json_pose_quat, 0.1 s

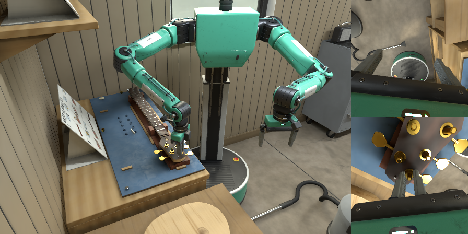R 599 -253 83, -1 -1 -100, -91 40 0, 16. L 702 131 197, 0 0 -100, 0 -100 0, 110. Base. Camera 1524 -258 833, -85 -1 -52, 0 100 -2
{"right": {"position": [0.599, -0.253, 0.083], "rotation": [0.005, 0.546, -0.838, 0.000], "gripper": 0.016}, "left": {"position": [0.702, 0.131, 0.197], "rotation": [0.000, -1.000, -0.001, 0.001], "gripper": 0.110}, "base": [0.000, 0.000, 0.000]}

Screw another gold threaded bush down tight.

{"right": {"position": [0.599, -0.253, 0.082], "rotation": [0.002, 0.538, -0.843, 0.000], "gripper": 0.000}}
